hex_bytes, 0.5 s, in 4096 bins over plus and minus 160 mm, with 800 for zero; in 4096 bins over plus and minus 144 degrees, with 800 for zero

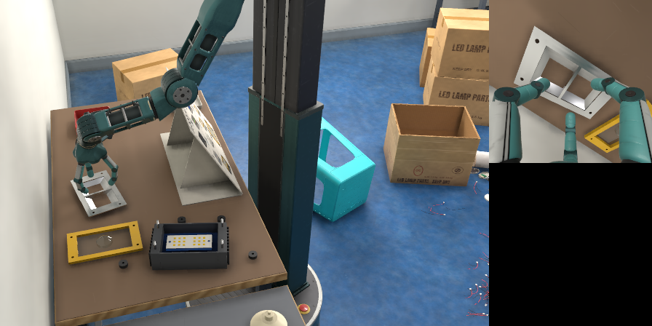R -454 1055 1370, 0 100 0, 51 0 -86, 75, tips 0 -46 153, 40 23 152, -39 23 152. Base. Camera 1117, 0 58 81, 100 0 0

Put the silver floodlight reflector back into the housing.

80980387E7FE7FE803A978008C17F97787AD8008877AD800800800800
